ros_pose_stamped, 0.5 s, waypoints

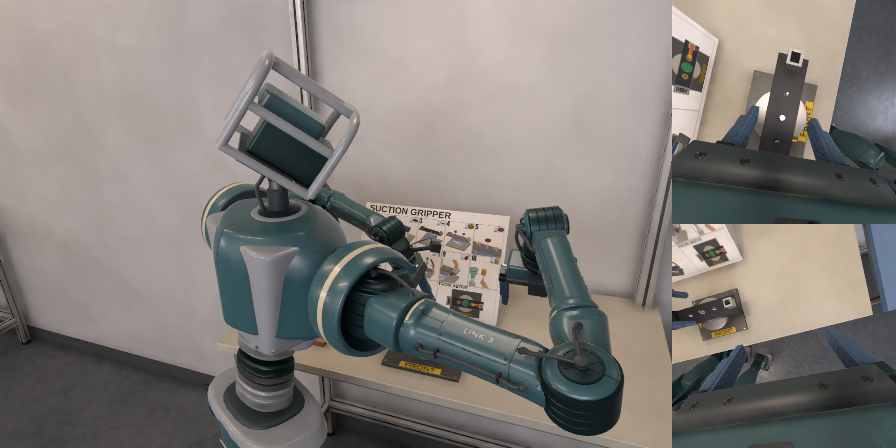R 398 -300 1104, 34 18 -92, 47 -88 0, 110. L 395 -12 960, 22 -39 -90, -87 -50 1, 68. Base. Camera -382 -762 1644, 53 75 -39, 80 -59 -6
right_pose: {position: {x: 0.3984, y: -0.3000, z: 1.1037}, orientation: {x: -0.951, y: -0.237, z: -0.192, w: 0.045}}
right_gripper: {position: 0.1100}
left_pose: {position: {x: 0.3952, y: -0.0116, z: 0.9604}, orientation: {x: 0.844, y: -0.486, z: 0.196, w: 0.116}}
left_gripper: {position: 0.0676}
base: {forward: 0.0000, left: 0.0000, turn_left: 0.000}

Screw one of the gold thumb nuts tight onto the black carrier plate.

right_pose: {position: {x: 0.3985, y: -0.2999, z: 1.1037}, orientation: {x: -0.951, y: -0.237, z: -0.192, w: 0.045}}
left_pose: {position: {x: 0.3953, y: -0.0118, z: 0.9609}, orientation: {x: 0.844, y: -0.486, z: 0.196, w: 0.115}}
base: {forward: -0.0073, left: -0.0063, turn_left: 0.000}
